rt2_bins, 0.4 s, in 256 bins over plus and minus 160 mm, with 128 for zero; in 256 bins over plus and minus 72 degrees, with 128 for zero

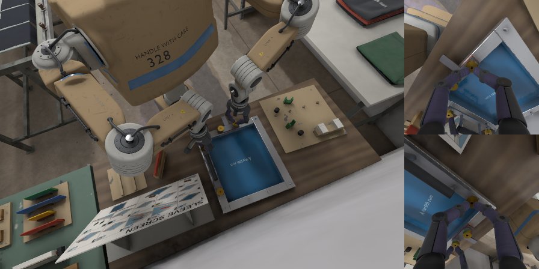R 296 -91 82, 4 3 -100, -98 -21 -4, 6, tips 0 -11 147, 0 11 147. L 308 87 75, 0 -1 -100, 93 38 0, 4, tips 0 11 146, 0 -10 146. Base. Camera 541 -252 836, -35 23 -91, 67 74 -7

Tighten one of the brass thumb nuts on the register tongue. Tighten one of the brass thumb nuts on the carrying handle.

0 128 128 121 128 128 183 243 128 128 128 128 128 128 128 128 121 128 128 182 246 128 128 128 128 128 128 128 128 128
